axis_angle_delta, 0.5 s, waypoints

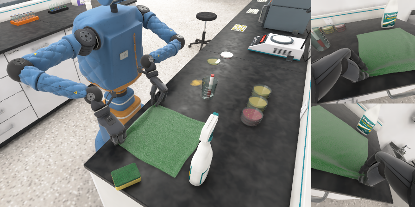R 457 -489 18, 2 0 -100, 97 -24 2, 0, tips 16 34 124, 24 53 125, 6 44 75, -13 41 67. L 457 -199 16, 1 -47 -88, -98 -16 8, 0, tips 17 -34 124, 24 -52 125, 6 -44 74, -13 -40 67. Camera 897 -882 693, -42 64 -64, 85 53 -2

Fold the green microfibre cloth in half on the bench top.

right position: -0.9 0.4 3.6; rotation: 0.08 1.00 0.02 0.1; thumb: 0.1 0.8 -0.1; index: -0.1 -0.8 -0.2; middle: 0.0 0.0 0.0; ring: 0.0 0.0 -0.1
left position: -0.7 -0.4 3.6; rotation: 0.85 -0.52 0.13 0.3; thumb: 0.0 -1.1 -0.2; index: -0.1 0.6 -0.2; middle: 0.0 0.0 -0.6; ring: 0.0 0.0 -0.5
